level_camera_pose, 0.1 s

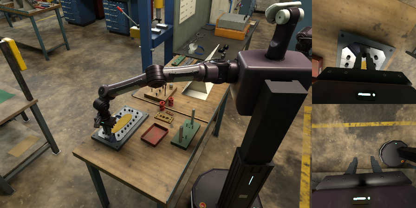R 930 751 1194, 17 98 -8, -44 0 -90, 40. L -296 899 841, 1 100 0, -95 1 31, 12. Base. Camera 1826, -1 63 77, 100 2 0
R732688549517598492456500410040 L426725460501600500405501531012 B500500500

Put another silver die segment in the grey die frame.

R733688549 L426725460501600500405501531000
